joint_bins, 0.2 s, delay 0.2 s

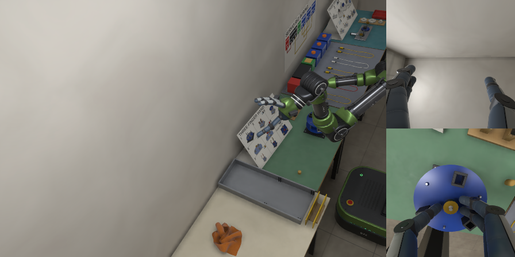R joints -22 12 70 39 -82 86, 476 12 914, 2 -2 -100, 34 -94 2, 33, tips 0 -25 145, 12 24 147, -12 24 147. L joints 57 58 107 -4 -107 -7, 452 812 1693, 55 83 12, -4 17 -98, 126, tips 0 75 145, 12 -74 147, -12 -74 146. Torso joints 843. Base. Camera 32 1551 2592, 50 -48 -72, -81 -55 -20

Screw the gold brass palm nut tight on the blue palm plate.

120 143 104 91 100 53 66 128 128 128 128 128 128 128 128 128 128 128 128 128 128 128 255 128 128 128 128 128 128 128 128 128 128 128 128 128
